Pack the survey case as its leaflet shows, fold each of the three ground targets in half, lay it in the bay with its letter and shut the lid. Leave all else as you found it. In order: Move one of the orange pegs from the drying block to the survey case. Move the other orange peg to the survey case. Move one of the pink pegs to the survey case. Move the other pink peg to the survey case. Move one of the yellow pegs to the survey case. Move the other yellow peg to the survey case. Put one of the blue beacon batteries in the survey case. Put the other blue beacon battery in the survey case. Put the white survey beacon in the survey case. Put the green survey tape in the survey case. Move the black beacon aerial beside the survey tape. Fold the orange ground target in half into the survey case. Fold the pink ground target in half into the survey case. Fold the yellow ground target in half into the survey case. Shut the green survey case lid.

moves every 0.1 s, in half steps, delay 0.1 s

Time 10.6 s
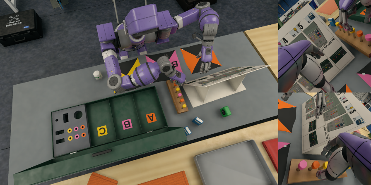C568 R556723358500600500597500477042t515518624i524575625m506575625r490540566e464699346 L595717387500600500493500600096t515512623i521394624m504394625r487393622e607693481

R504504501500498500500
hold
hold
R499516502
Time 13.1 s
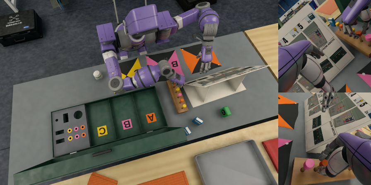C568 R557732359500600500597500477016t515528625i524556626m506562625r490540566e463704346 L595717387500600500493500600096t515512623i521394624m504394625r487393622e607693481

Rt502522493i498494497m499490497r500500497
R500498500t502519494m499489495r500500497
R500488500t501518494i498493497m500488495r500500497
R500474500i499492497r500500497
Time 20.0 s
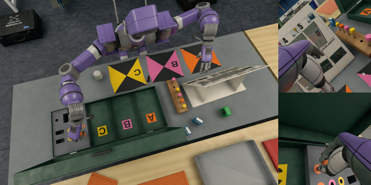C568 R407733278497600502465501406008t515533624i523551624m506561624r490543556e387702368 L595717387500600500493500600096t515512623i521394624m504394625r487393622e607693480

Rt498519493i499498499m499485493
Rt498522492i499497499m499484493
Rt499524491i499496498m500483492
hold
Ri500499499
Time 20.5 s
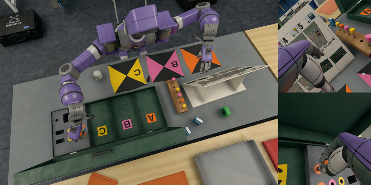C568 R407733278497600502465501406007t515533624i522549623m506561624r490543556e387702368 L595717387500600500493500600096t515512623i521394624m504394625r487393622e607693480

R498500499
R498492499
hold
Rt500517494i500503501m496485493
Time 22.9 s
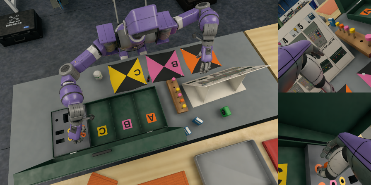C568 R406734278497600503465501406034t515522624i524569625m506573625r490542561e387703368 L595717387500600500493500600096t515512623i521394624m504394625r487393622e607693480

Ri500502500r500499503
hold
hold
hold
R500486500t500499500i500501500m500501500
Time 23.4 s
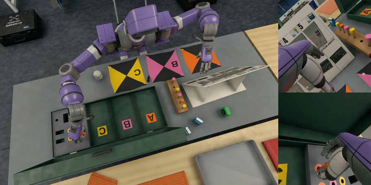C568 R406734278497600503465501406038t515520624i524573625m506573625r490540566e387703368 L595717387500600500493500600096t515512623i521394624m504394625r487393622e607693480

R499470502
R501450503
R505438504500498500500
R530432511500490500500
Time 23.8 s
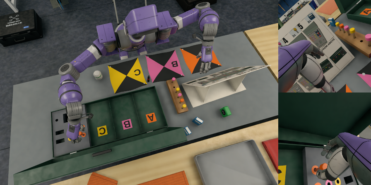C568 R407725279497600502466501406039t515519624i524574625m506574625r490540566e388700366 L595717387500600500493500600096t515512623i521394624m504394625r487393622e607693480

R556440523499482497500
R579458535499476497500e499484502
R590476540499470496500
R595486538499468496500
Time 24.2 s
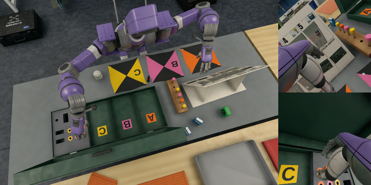C568 R419716284498600501479500402040t515519624i524574625m506574625r490540566e388698366 L595716387500600500493500600096t515512623i521394624m504394625r487393622e607693481

R596492534499468496500
R601496533501466498500
R601502533501466498500
R601506533500464500500e520500481
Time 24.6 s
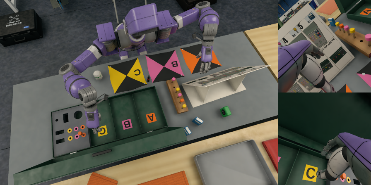C568 R442714292500600500506500400040t515519624i524574625m506574625r490540566e391698364 L595717387500600500493500600096t515512623i521394624m504394625r487393622e607692481

R600506535500464500500e523498480
R599504533501466498500e529500475
R603502532501466498500e536502471
R601502531500466500500e543502469
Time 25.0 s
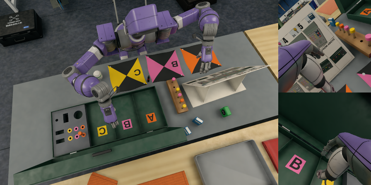C568 R461715299500600500528500404040t515519624i524574625m506574625r490540566e395698360 L595717387500600500493500600096t515512623i521394624m504394625r487393622e607693481

R601502531500466500500e547500469
R599506531503466499500e549502469
R601504531503464499500e554502468
R599502531500466500500e557502472
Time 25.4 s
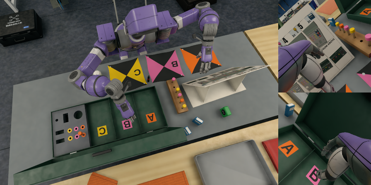C568 R485716306499600500554501416040t515519624i524574625m506574625r490540566e408698352 L595717387500600500493500600096t515512623i521394624m504394625r487393622e607693480

R599504531500466500500e561502473
R599502533501466498500e562500475
R600504535501466498500e566502476
R598502534498466499500e569500481
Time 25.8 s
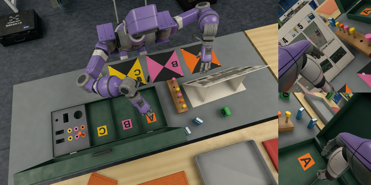C568 R506716313499600500573501432040t515519624i524574625m506574625r490540566e422698347 L595717387500600500493500600096t515512623i521394624m504394625r487393622e607693480

R598502534500466500500e572500484
R597502532501466498500e573498487
R597506532501466498500
R597502530499468497500
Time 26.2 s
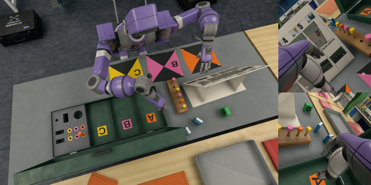C568 R526717320499600500588501452040t515519624i524574625m506574625r490540566e437698344 L595717387500600500493500600096t515512623i521394624m504394625r487393622e607693481

R601502531500468500500
R602508527500474500500
R601516525498480499500
R600522522498484499500
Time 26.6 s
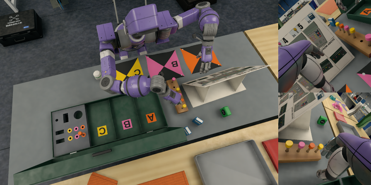C568 R548719326499600500595501470040t515519624i524574625m506574625r490540566e457698345 L595717387500600500493500600096t515512623i521394624m504394625r487393622e607693481

R596526521501486498500e582500519
R569542515501490498500
R534556506
R510552501
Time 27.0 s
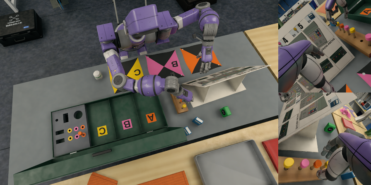C568 R562727330499600501597501477040t515519624i524574625m506574625r490540566e469700348 L595717387500600500493500600096t515512623i521394624m504394625r487393622e607693480

R504538501
R500518500
hold
hold
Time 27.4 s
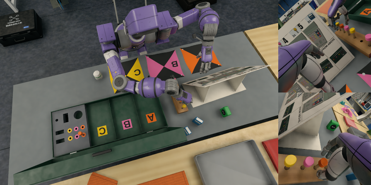C568 R563732330500600500597500477040t515519624i524574625m506574625r490540566e469703348 L595717387500600500493500600096t515512623i521394624m504394625r487393622e607693480

hold
R500500500t500505500i500495500m500496500
hold
Rm500496500
Rt500503500i500496500m500496500
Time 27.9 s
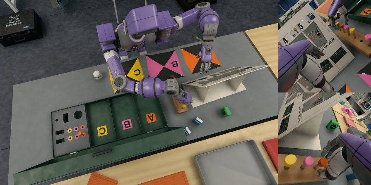C568 R563732330500600500597500477032t515523624i524570625m506571625r490540566e469704348 L595717387500600500493500600096t515512623i521394624m504394625r487393622e607693481

Rt500503500i500496500m500496500
Ri500496500m500496500
Rt500503500i500495500m500496500
Rt500503500i500496500m500496500
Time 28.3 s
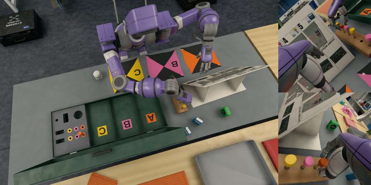C568 R563732330500600500597500477024t515526624i524565625m506566625r490540566e469704348 L595717387500600500493500600096t515512623i521394624m504394625r487393622e607693481

Rt500503500i500495500m500496500
Rt500503500i500495500m500496500
Rt500499500i499500500m500496500
Ri500501500m500496500
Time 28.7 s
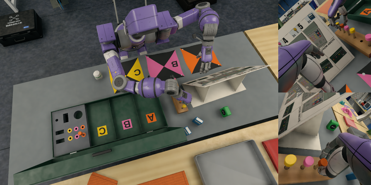C568 R563732330500600500597500477017t515528624i524561626m506561625r490540566e469704348 L595717387500600500493500600096t515512623i521394624m504394625r487393622e607693481

Rm500495500
Rt500505499i500497499m500500499
Rt501509499i499494499m500499499r500500498
Rt500508499i499495499r500500497
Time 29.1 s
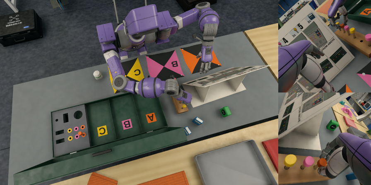C568 R563732330500600500597500477016t515528624i524561625m506558625r490540566e469704348 L595717387500600500493500600096t515512623i521394624m504394625r487393622e607693481

Rt501506499i499495499
R500494500t501506498i499494498m500498499r500500497
R500482500t501508498i499493498r500500497
R502464501t502509498i499492498m500497499
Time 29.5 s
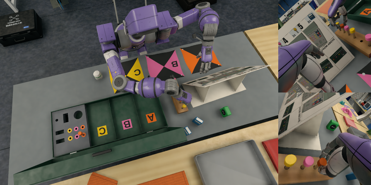C568 R563732330500600500597500477014t515530624i524561626m506558625r490540562e469703348 L595717387500600500493500600096t515512623i521394624m504394625r487393622e607693481

R503444499r500500497
R490430497500502500500
R465424491500508500500r500501497e475454494
R438436483500514500500
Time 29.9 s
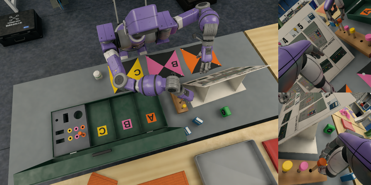C568 R561719329500600500597500476013t515530624i524560626m507557624r490540558e468695348 L595717387500600500493500600096t515512623i521394624m504394625r487393622e607693481

R419452479500518500500
R406468477500522500500t502510497r499501499
R401474474500524500500t502512497i498492497
R403482474501526503500t502513496i498491496m499497498r500502499
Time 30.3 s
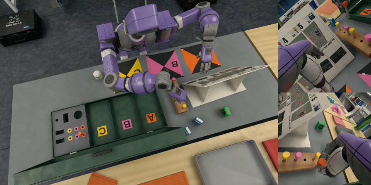C568 R544710325501600500593499462013t515530624i524560626m507557624r490542556e452693344 L595717387500600500493500600096t515512623i521394624m504394625r487393622e607693481

R400488478501528503500t502513496m499496498e415496497
R401494480500530500500e414496501
R399496481500532500500i498490497m500497499
R401496482502532501500
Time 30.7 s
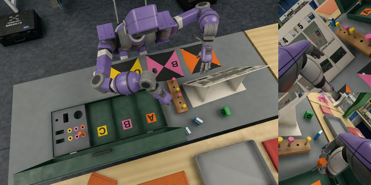C568 R523708320501600499583499444012t515531624i524561625m506556624r490543556e434693344 L595717387500600500493500600096t515512623i521394624m504394625r487393622e607694480

R401498482501532503500
R400498479501534503500
R400496479500532500500
R400496479500532500500t502510497i498491497m500498499e429496526
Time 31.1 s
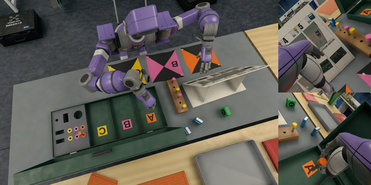C568 R502707316500600500567500426012t515531624i524561626m506556624r490543556e418694348 L595717387500600500493500600096t515512623i521394624m504394625r487393622e607694480

R400498479501532503500t502509498m500499500
R400498479501532503500t502508498
R399498481500532500500
R396496483500534500500t502509498i499492498
